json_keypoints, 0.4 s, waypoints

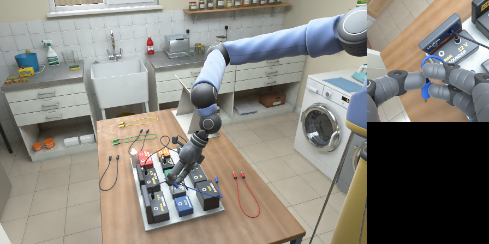R 703 -505 197, 55 -18 -82, -78 -47 -42, 0, tips 0 -14 159, 15 2 159, -15 12 161. Base. Camera 1113 112 871, -53 -69 -50, -78 62 -3
{"arm": {"points": [637.6, -483.5, 295.7, 710.8, -500.3, 201.6, 695.2, -509.6, 193.3], "thumb": [0.0, -14.3, 159.3], "index": [15.2, 1.9, 159.4], "middle": [-15.2, 11.7, 160.5]}, "base": [0.0, 0.0, 0.000]}

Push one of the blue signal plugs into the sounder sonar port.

{"arm": {"points": [655.9, -466.1, 235.3, 738.1, -527.1, 171.9, 722.9, -539.1, 167.0], "thumb": [0.0, -0.1, 150.0], "index": [15.2, -7.5, 153.3], "middle": [-15.2, -1.1, 153.6]}, "base": [0.0, -0.1, 0.000]}
